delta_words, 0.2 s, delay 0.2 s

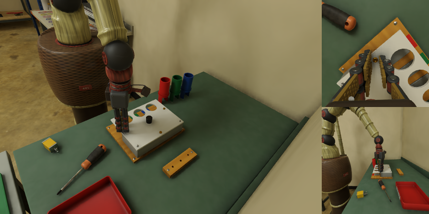R -99 495 465, 0 100 0, -3 0 100, 15. Base. Camera 581, 6 64 76, 100 -9 0

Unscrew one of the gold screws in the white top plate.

R right 1 down 2 cw 43 close 8 B500500500
